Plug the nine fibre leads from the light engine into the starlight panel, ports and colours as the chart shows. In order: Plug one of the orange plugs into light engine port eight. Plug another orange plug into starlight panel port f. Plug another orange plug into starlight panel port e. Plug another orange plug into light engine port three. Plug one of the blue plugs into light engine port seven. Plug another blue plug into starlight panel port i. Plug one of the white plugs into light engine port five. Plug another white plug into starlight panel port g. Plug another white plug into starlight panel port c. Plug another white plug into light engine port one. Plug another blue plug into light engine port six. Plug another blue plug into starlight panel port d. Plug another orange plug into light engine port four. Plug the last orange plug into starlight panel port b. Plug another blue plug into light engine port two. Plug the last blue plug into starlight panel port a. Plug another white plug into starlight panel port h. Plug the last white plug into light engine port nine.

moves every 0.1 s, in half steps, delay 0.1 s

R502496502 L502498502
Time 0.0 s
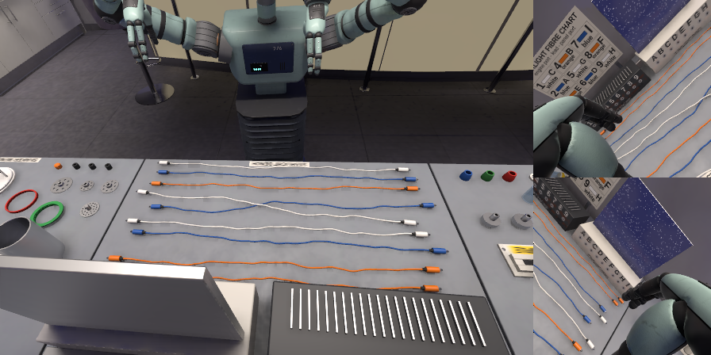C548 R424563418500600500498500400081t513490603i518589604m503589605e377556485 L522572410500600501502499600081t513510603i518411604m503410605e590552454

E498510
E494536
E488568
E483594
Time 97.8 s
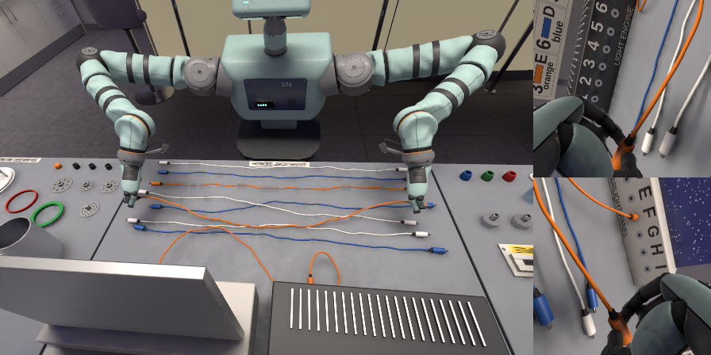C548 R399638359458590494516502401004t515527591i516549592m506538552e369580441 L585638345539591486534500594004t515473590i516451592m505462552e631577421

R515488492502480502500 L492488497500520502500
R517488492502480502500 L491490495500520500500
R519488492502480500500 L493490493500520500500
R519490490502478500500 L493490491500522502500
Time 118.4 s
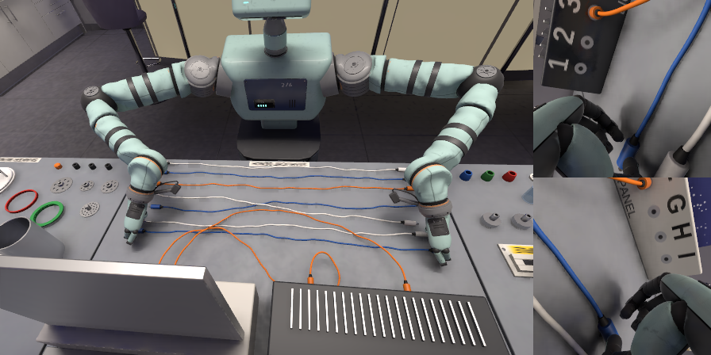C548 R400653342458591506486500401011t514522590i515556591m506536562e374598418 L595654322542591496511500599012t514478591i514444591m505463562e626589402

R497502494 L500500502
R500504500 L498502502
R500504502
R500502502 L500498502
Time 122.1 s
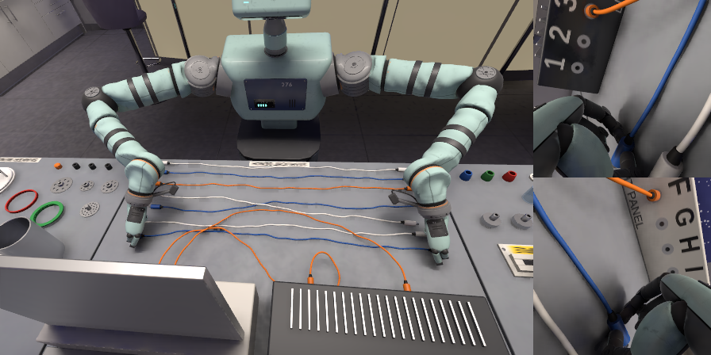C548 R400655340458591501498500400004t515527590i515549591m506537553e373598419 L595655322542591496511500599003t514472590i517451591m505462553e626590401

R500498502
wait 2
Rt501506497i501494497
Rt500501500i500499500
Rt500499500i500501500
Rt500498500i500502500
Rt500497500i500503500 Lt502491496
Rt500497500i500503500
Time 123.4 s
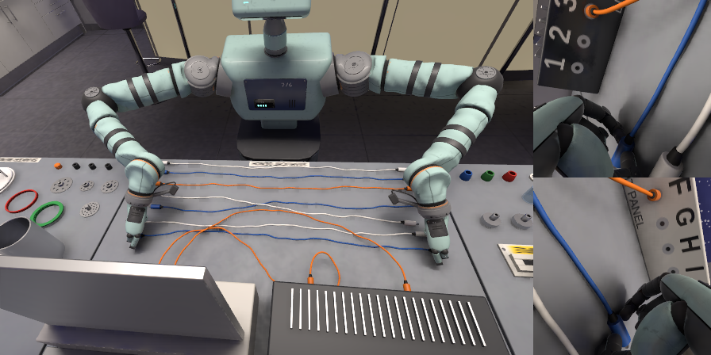C548 R400655340458591501498500400010t514523590i515554592m506537555e373598419 L595655322542591496511500599003t515472590i517452591m505462552e626590401

R500500502i500501500m499500505
R500500502m499500504
R500500502
Lt503491496i500510494
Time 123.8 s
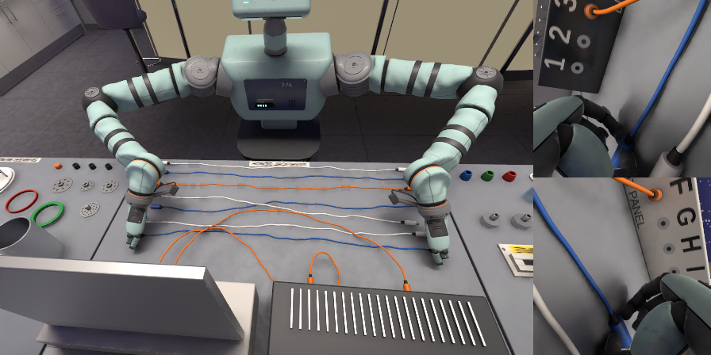C548 R400655340458591501498500400010t514523590i515555592m505537561e373598419 L595655322542591496511500599003t515472590i517452591m505462552e626590401

hold
hold
hold
hold
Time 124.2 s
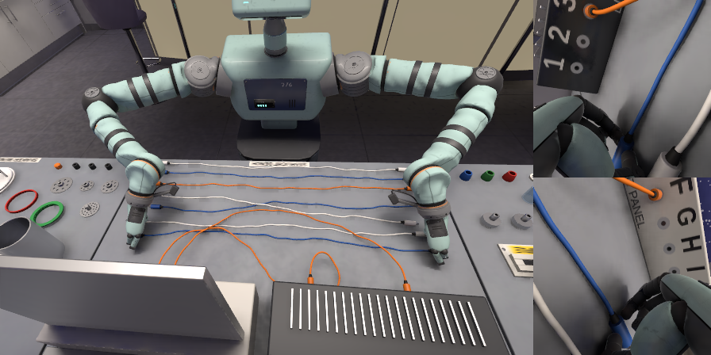C548 R400655340458591501498500400010t514523590i515555591m505537561e373598419 L595656323542591496511500599003t516472590i515452591m505462552e626590401

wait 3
R500500502
hold
hold
Rt500504500i500495500m500500501
hold
Rt500504500
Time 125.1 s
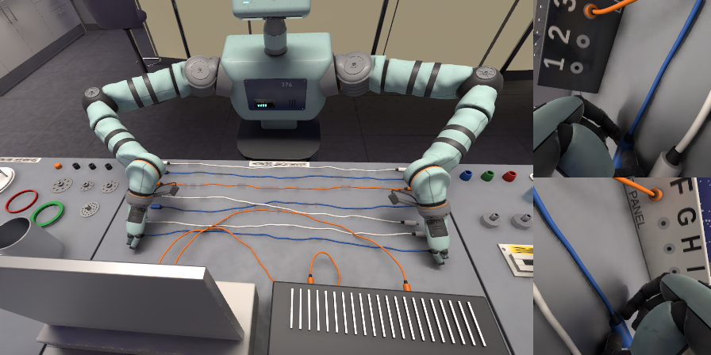C548 R400656340458591501498500400007t514525590i515553591m505537562e373599419 L595656323542591496511500599003t517472590i515452591m505462552e626590401

Rt500503500i500496500
Ri500496500
Rt500498500i500499500
R498498502t501502498i501496498m500500499 Lt500491497
Rt501507496i501493496m500500497
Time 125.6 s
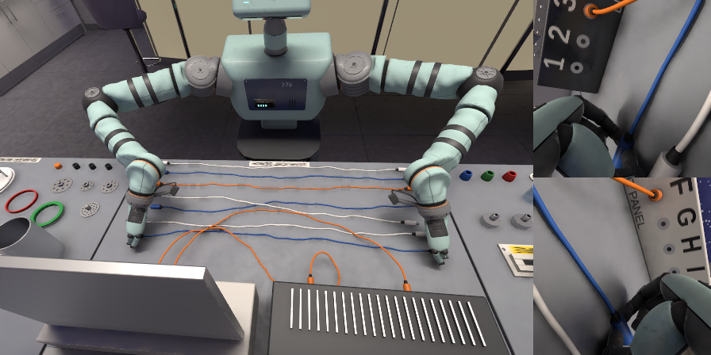C548 R401655340458591501498500400005t514526590i515551591m505537562e373599419 L595656323542591496511500599003t517472590i515452591m505462552e626590401

hold
R500498502t500504499i501495499m500500497
Ri500496499m500500497
R500500502
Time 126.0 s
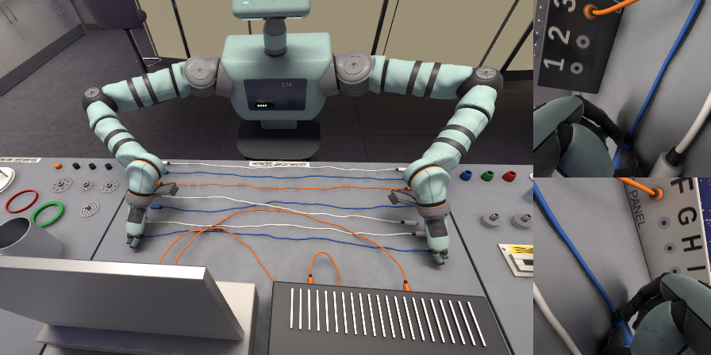C548 R400656340458591501498500400003t515528589i515549591m505537559e373598419 L595656322542591496511500599003t516472590i515452591m505462552e626590401

Ri501495498m500500497
Rt500506498i501494498
Ri501493497m500500498
Rt501508497m500500498
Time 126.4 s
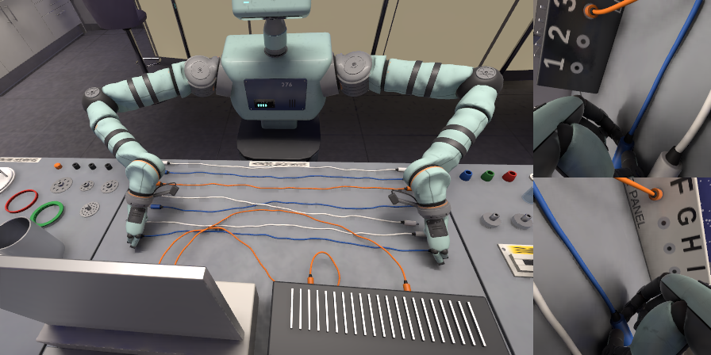C548 R400656340458591501498500400003t515527590i515549591m505537556e373599419 L595656323542591496511500599003t516472590i515452591m505462552e626590401

Rt501509496i502492496
R501496506i502491496m500501498 L500492504
R503486512t501510496i502490495 L501482510
R504476516502498500500t501508497i501491496 L500474520502502500500
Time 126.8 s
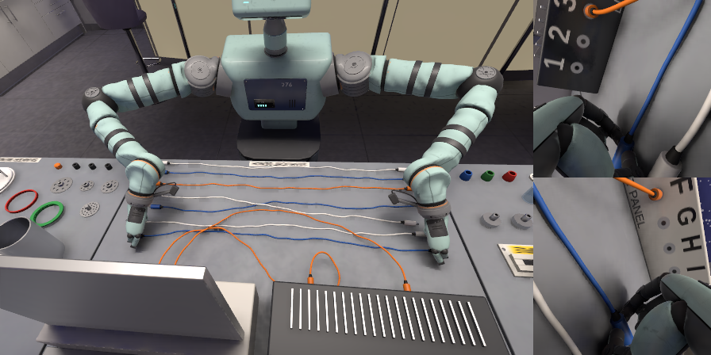C548 R400655341458591501498500400002t515528589i516549591m505537553e372598420 L595655323542591496511500599003t516473590i515452591m505462552e626589402

R504470520504498500500t501505498i500494497 L501472528504502500500
R503470526508500499500t501503499i500495498 L501472532506500499500
R503474530512498499500 L502474538510502499500
R503476534514498499500 L503476546516502498500
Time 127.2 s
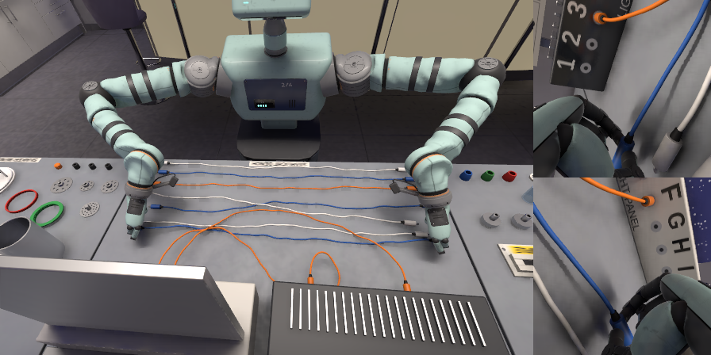C548 R401650345458591505499505400003t515527590i515549592m505538553e372593423 L595649329542591499512496599003t516473590i515452591m505462552e628584407

R506478540518496498500t500506498i501494497 L503478554520502498500
R506480544522496498500t500507497 L504480560522504498500
R507482548526496497500t501508497i502492496 L504482564524504496500
R507482548526496497500t501509496i502491495 L506484562526504495500
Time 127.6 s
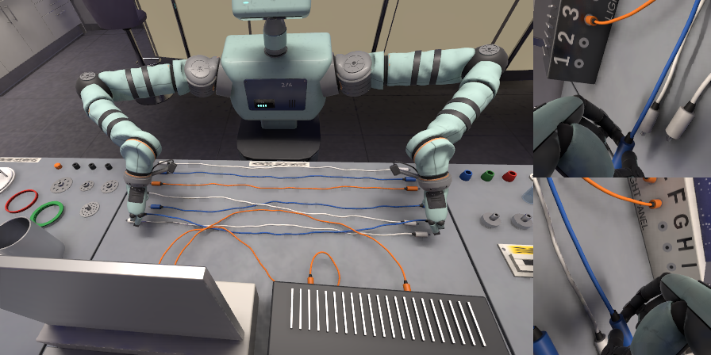C548 R402646354459590516502519402003t515528590i515549592m505538553e371588426 L596645342544589510514481597003t516473590i515452591m505462552e629580414

R507482546524496500500t501510496 L504484560526504497500
R508484543524496500500i501490494 L502484558524504498500
R508484541524496500500 L501486554524504496500
R506484538522498500500 L501486550522504496500
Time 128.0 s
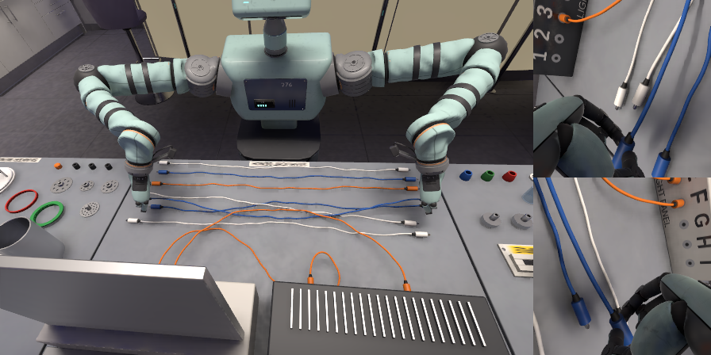C548 R404642365458585531506537407002t515528590i515549591m505538553e371585427 L597642355547585525517464592003t516473590i515452591m505462552e630577419

R506488536520498498500 L501488546520504496500
R507490531518498498500 L500490542520502496500
R507490527516498500500 L502490538516502496500
R506492519512498501500t501507497i502493496 L501492526512502499500
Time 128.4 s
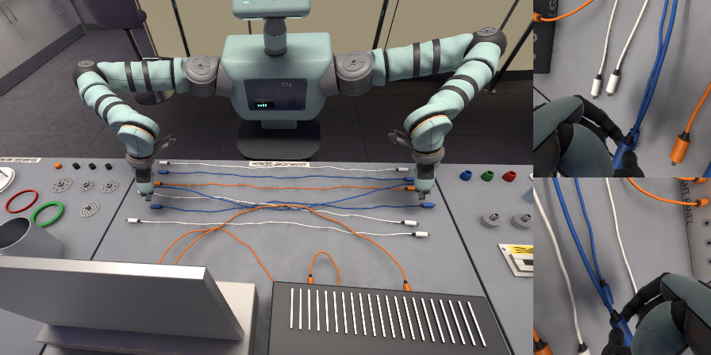C548 R405640372458580542508550413002t515528590i515549591m505538553e371583428 L597640365550579535518451585003t516473590i516452591m505462552e630575421

Rt501503499i501496498 L499496512
L500498504
R500498502
Rt500504498
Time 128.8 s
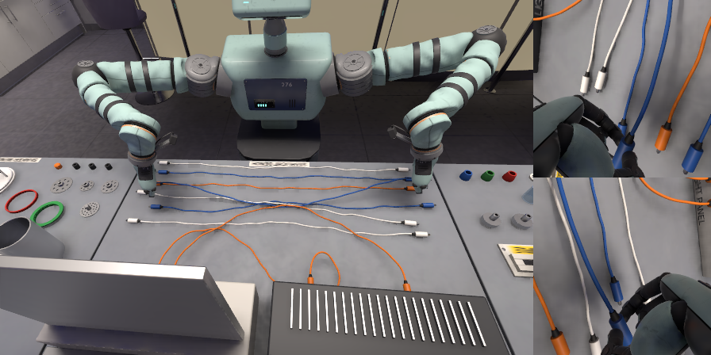C548 R406639374457579545509553416003t515527590i516549592m505538553e371583427 L597640367551578538519447583003t516473590i516452591m505462552e630575422

hold
R500490504 L500490504
R501476510500498498500 L501476508500502500500
R501466514498496498500 L501464512500504502500
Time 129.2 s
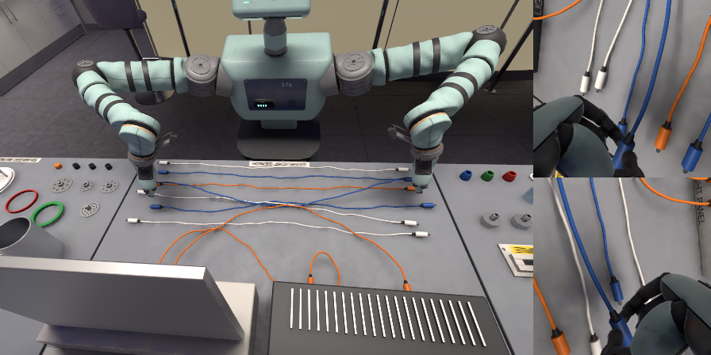C548 R406638374457579545509553416004t515527590i516549592m505538553e371582428 L597638368551578538519447583003t516473590i516452591m505462552e630574423

R501462514498494498500 L501458514498504502500
R501462512500494498500 L501458512498506502500
R501462510498494498500 L501462510498508502500
R501470508498494498500 L501470508498508502500
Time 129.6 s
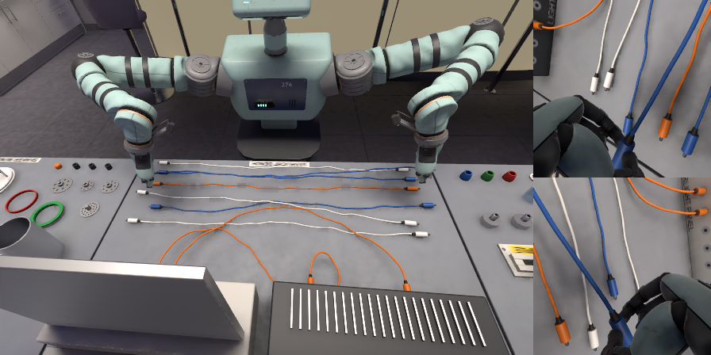C548 R406630377457580542513551415004t515527590i516549592m505538553e371579432 L597630370551579535524449582003t516473590i516452591m505462552e630572429

R501480506498492498500 L499480506498508502500
R502488502498490496500 L496488504498510504500
R500494498496488496500 L494494499498512504500
R500496496496488496500 L489496495499514506500
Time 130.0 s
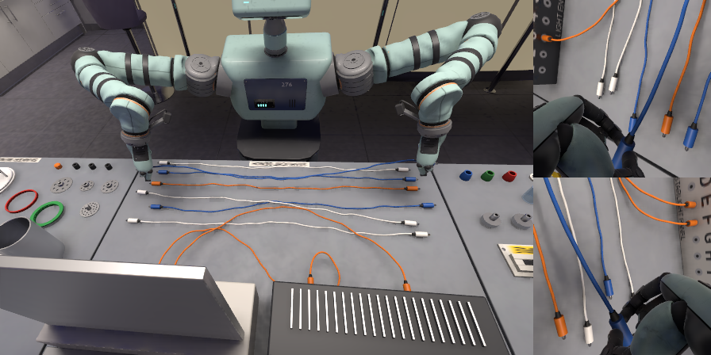C548 R407627377456582537521549415004t515527590i516549592m505538553e371577435 L597626371551581529531451581003t516473590i516452591m505462552e630571431

R501496492495486494500 L483494492497516506500
R501496488493482495500 L477494488495518507500
R498496484493480495500 L470496485495522509500
R498496480493480493500 L464496482495524509500t500490496
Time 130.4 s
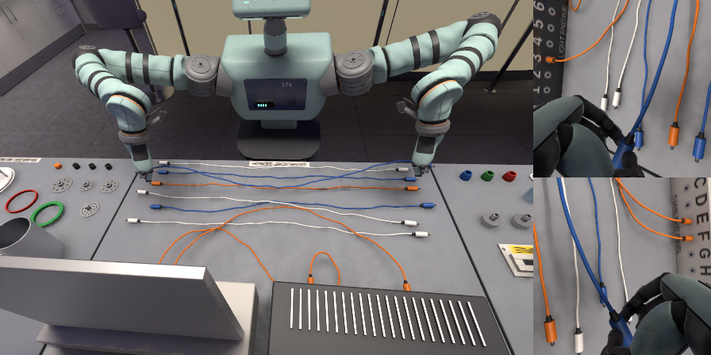C548 R407627374455585528533545417004t515527590i516549592m505538553e371577437 L592626368551584520544454577003t516473590i516452591m505462552e630571430

R500496476491478493500 L460496478495524509500
R499496474491476493500 L455498474495524511500
R501496472491476493500i501495497 L449498473493526511500
R501494470491476493500t500506498i501494496 L447496471493528511500
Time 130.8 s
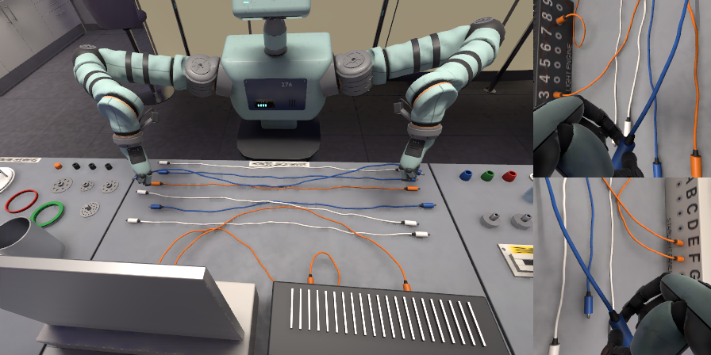C548 R407627368456588515549538422004t515527590i516549592m505538553e370578438 L583626361548588508561461569003t515473591i516452591m505462552e630573422

R499494468489474491500t500507498i501493496 L447496469493530511500
R499496466489474491500t500508497i501492496 L446496467493530511500e489506455
R497496466491474493500t501509496i502491495 L444496467493528511500
R497498466491474493500t501510495i502490494 L444498467493528511500
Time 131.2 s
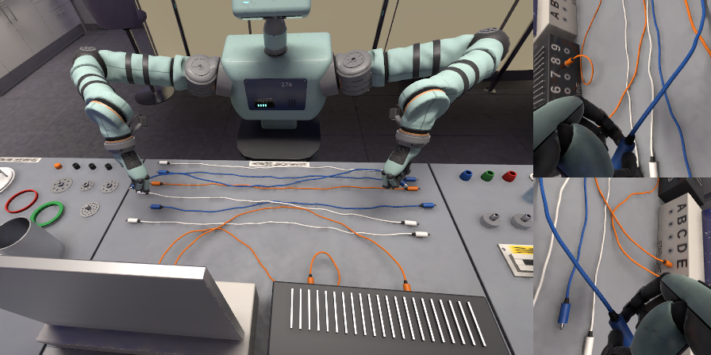C548 R407626359460592500566529431003t515527590i515549591m505538553e370578436 L570626353541591493578469555003t515473591i516452591m505462552e628575412

R499500466491474491500 L448500465493526511500
R499498466491476493500t501511496 L450498465495526511500
R499498468491478493500 L452498467495524511500
R497500470491480493500 L456498466493522511500
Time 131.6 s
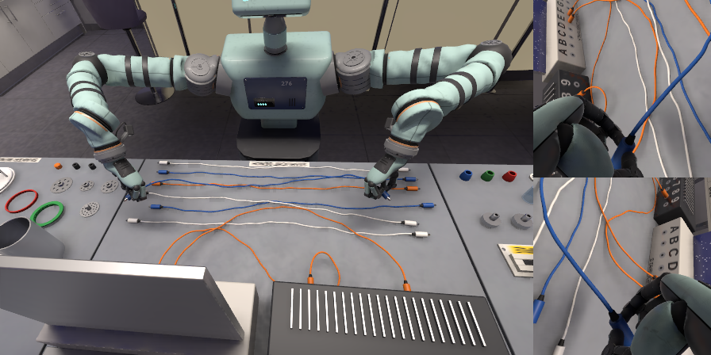C548 R407626351467593488580521444003t515528590i515549591m505538553e370582433 L558626345531593483589477539003t515473591i516452591m505462552e624579402

R495504470491480495500 L456502466493524509500
R491506469491480495500 L457506468495524509500e476516458
R489510469491480495500 L456510466495522509500
R487512469493480493500 L456512464493520509500
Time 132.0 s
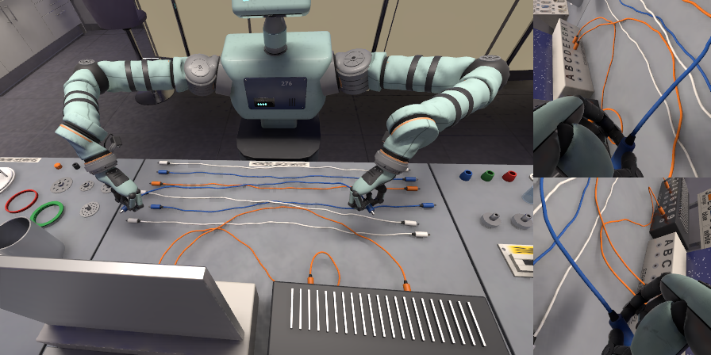C548 R405628343474594477589514456002t515528590i515549591m505538553e370586429 L548628336521594474596485523003t515473591i516452591m505462552e619582393

R487516469493480493500 L458516464495520509500
R487518469491482495500 L458516464495520509500
R487518469494484497500 L458518464495520507500
R485518471494484497500 L462520466495518507500
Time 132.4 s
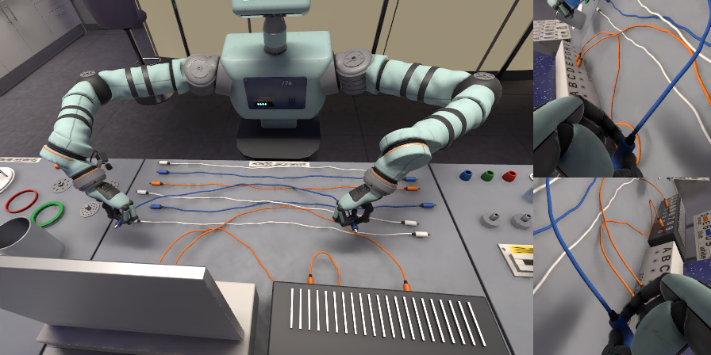C548 R402633335483594469595507469002t515528590i515549591m505538553e371592424 L538632327511594469599491508003t515473591i516452591m505462552e613589385

R485518471494484497500e509524469 L467520467495516507500
R485518471494486497500 L471520467495514507500e469530471
R487516471496488496500 L476518466497512506500
R491514473496490496500t502509496i502490495 L481512470496512504500
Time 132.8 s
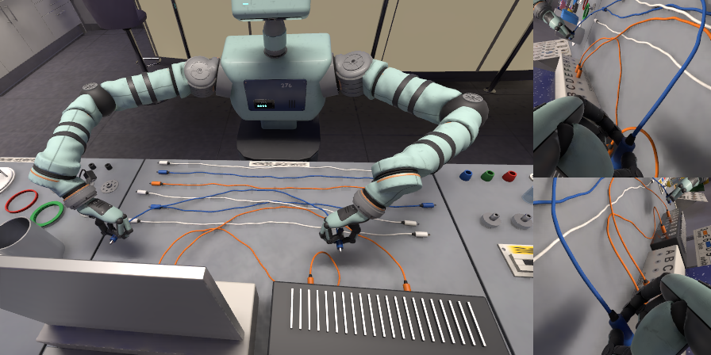C548 R399637328490593464598503480002t515528590i515549591m505538553e374597417 L530637318502594465600496495003t515473591i516452591m505462552e606595378

R494518477496492498500t502510495i502489494 L483518474496510504500
R496514476496494500500 L485514473496508502500
R497512474498494498500t501507497i501492496 L489514475496508502500
R498510476498494498500t500506498i500493497 L493514475498506502500
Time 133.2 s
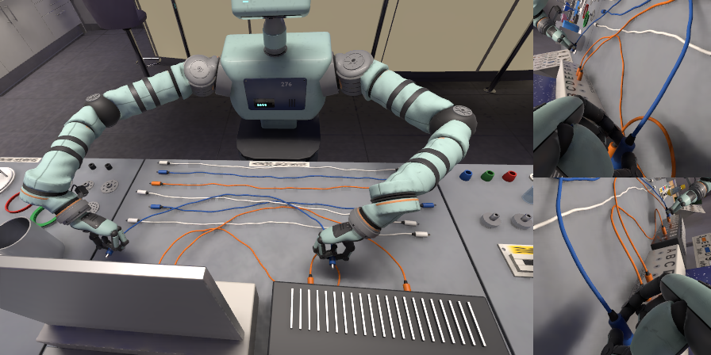C548 R397642321494592462599501487002t515528590i516548591m505538553e378602411 L526641312497593464599498488003t515473591i516452591m505462552e600601374

R498512478t500505498i500494497 L494514477498504502500
R500512478498498500500t500504498i500495497 L494512479498504502500
R500510480498498500500i501495497 L496512480
R501506486498498500500t501505498 L496510484498502500500t501489495i502509496
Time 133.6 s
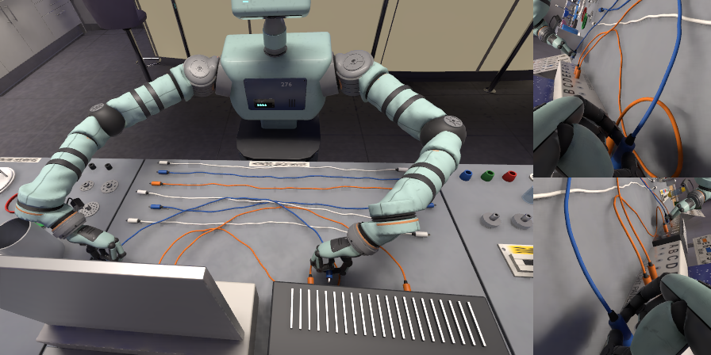C548 R397645316497592461599499490003t515527591i515549591m505538553e382605405 L524645306494593463599500484003t515473591i516452591m505462552e595604372

R501502494
hold
hold
hold
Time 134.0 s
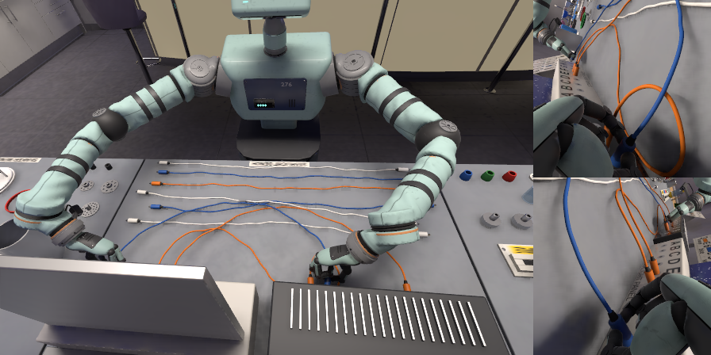C548 R397646314497592460600499491004t515527591i515548591m505538553e383605403 L524646304494593463599499483003t514472590i518452591m505462552e594605371

hold
R502496498506500499500 L502496500500494502500
R502496496510498499500i501496498 L502496500500486502500t502492496i499508495
R504494498512498501500t500504498 L504498500498484500500t503493497i499507496
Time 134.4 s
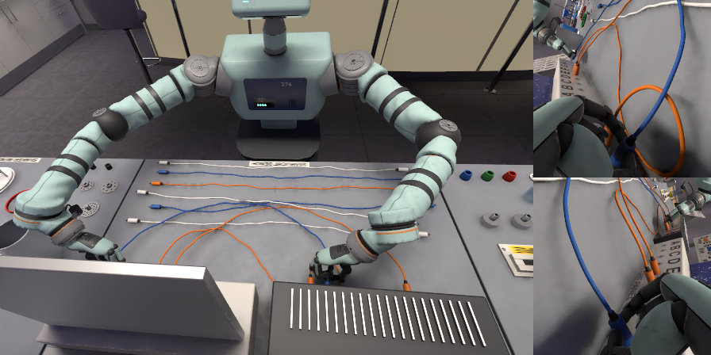C548 R397646313497593463600499491004t515527591i515548591m505538553e385605401 L524646304495593463599500487002t514472590i518452592m505462552e595604372

R504494498512498501500t500504499i501497499m500500501 L504496502498486500500t502494497
Rm500500502 Lt502494497i500506497
Lt501494497i500505497
R502496504t500503499i500497498 Lt501494497
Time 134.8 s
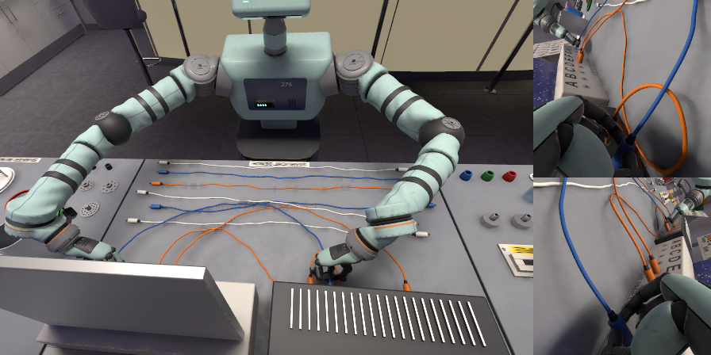C548 R397646313498595469600500492004t515527591i516549592m505538554e388604397 L525646304498592462600500495003t516473591i516452591m505462552e596604372

Rm500499501 Lt501495498
Rm500499501 Li501505498
hold
R502496504m500500501
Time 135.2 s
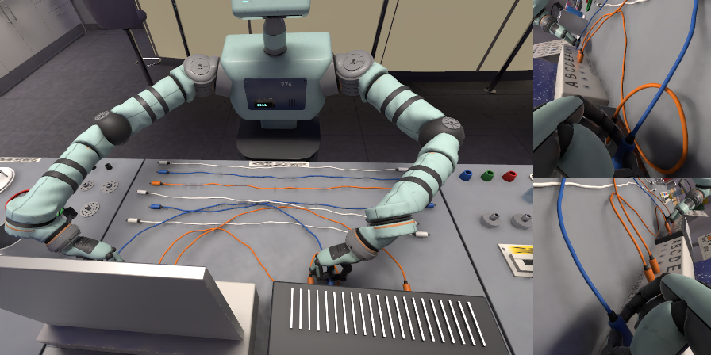C548 R397646313498595469600500492004t515527591i515549591m505537555e388604397 L524646304498592462600500495004t516473591i515452591m505462552e596604372

R505496506 L502498502
Lt500495498
hold
hold
